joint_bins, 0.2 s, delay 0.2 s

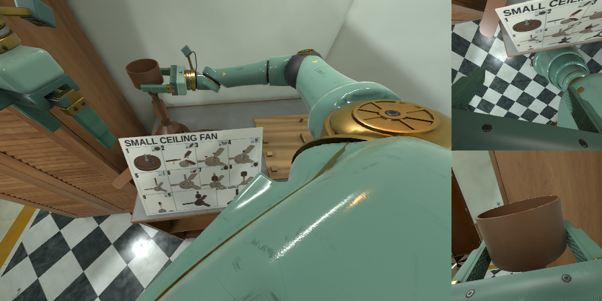R joints 79 57 -91 85 -138 -39 -122, 617 -215 1129, 58 81 11, 81 -59 0, 90. L joints 121 12 -89 92 154 -116 58, 404 -4 1208, 0 0 -100, -89 -46 0, 110. Torso joints 367. Base. Head -46 54. Camera 107 -52 1394, 40 -42 -81, -72 -70 0

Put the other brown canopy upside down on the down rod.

118 124 130 122 131 122 122 186 128 128 128 128 128 128 128 255 128 128 128 128 128 128
